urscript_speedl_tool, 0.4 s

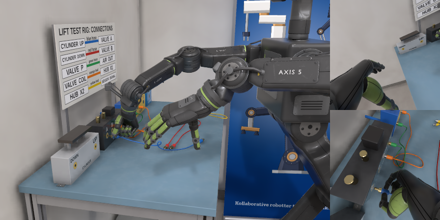R -193 447 1099, -46 85 -27, 26 42 87, 1, tips 18 36 106, 20 59 108, 7 45 63, -11 43 56, -22 42 50. L 19 283 676, -13 97 21, 99 14 -1, 96, tips 15 12 123, 21 -106 124, 4 -106 125, -13 -107 122, -28 -104 102. Base. Camera 487, 0 29 96, 100 0 0

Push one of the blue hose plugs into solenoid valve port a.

speedl(in_tool([0.018, -0.001, 0.007, 0.00, 0.00, 0.00]), a=5) # right
rq_move(254) # right
set_thumb([0.000, 0.000, 0.000]) # right
set_index([0.000, 0.000, 0.000]) # right
set_middle([0.000, 0.000, 0.000]) # right
set_ring([0.000, 0.000, 0.000]) # right
set_little([0.000, 0.000, 0.000]) # right
speedl(in_tool([0.000, 0.000, 0.000, 0.00, 0.00, 0.00]), a=5) # left
rq_move(0) # left
set_thumb([0.000, 0.000, 0.000]) # left
set_index([0.000, 0.000, 0.000]) # left
set_middle([0.000, 0.000, 0.000]) # left
set_ring([0.000, 0.000, 0.000]) # left
set_little([0.000, 0.000, 0.000]) # left
set_base([0.000, 0.000, 0.000])
